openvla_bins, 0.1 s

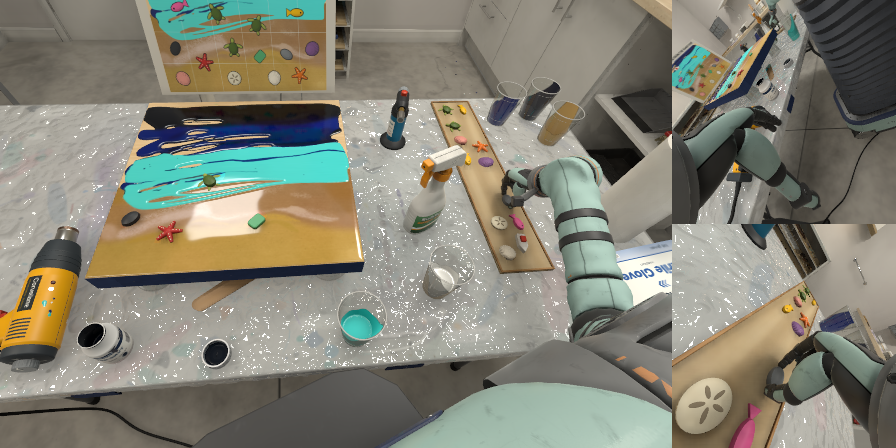R 414 -63 782, 9 55 83, -10 -82 56, 17, tips 13 18 104, 13 58 105, 6 37 57. L -587 346 349, 1 60 80, -66 61 -45, 81, tips 13 16 100, 18 -95 101, 3 -95 102. Base. Head -25 50. Camera 611, 5 -56 -83

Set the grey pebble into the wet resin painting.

128 127 126 128 128 128 6 128 128 128 128 127 128 128 128 126 128 128 128 128 128 128 255 128 128 128 128 128 128 128 128 128 128 128 128 128 128
